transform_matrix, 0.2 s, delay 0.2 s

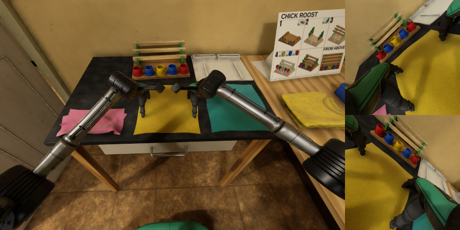R 589 -115 813, 1 2 -100, 100 3 2, 96, tips 15 -12 123, 21 97 125, 4 105 124, -13 101 122, -28 98 106. L 596 85 814, 2 -3 -100, -99 10 -2, 94, tips 14 7 124, 21 -98 127, 4 -105 125, -13 -101 122, -28 -97 106. Base. Head -3 42. Camera 140 -4 1280, 64 -4 -76, -5 -100 1
right matrix: -0.034 0.999 0.014 0.589 0.999 0.033 0.023 -0.115 0.022 0.015 -1.000 0.813; gripper: 0.096; thumb: 0.015 -0.012 0.123; index: 0.021 0.097 0.125; middle: 0.004 0.105 0.124; ring: -0.013 0.101 0.122; little: -0.028 0.098 0.106
left matrix: -0.104 -0.994 0.017 0.596 -0.994 0.104 -0.027 0.085 0.025 -0.019 -1.000 0.814; gripper: 0.094; thumb: 0.014 0.007 0.124; index: 0.021 -0.098 0.127; middle: 0.004 -0.105 0.125; ring: -0.013 -0.101 0.122; little: -0.028 -0.097 0.106
base: 0.000 0.000 0.000
head: -0.052 0.733

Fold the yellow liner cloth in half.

right matrix: -0.033 0.999 0.007 0.588 0.999 0.033 0.023 -0.115 0.022 0.008 -1.000 0.810; gripper: 0.072; thumb: 0.015 0.008 0.126; index: 0.021 0.085 0.126; middle: 0.004 0.095 0.126; ring: -0.013 0.089 0.122; little: -0.028 0.090 0.108
left matrix: -0.104 -0.995 0.004 0.596 -0.994 0.103 -0.026 0.086 0.026 -0.006 -1.000 0.809; gripper: 0.082; thumb: 0.015 0.004 0.124; index: 0.021 -0.081 0.126; middle: 0.004 -0.103 0.125; ring: -0.013 -0.081 0.122; little: -0.028 -0.083 0.109
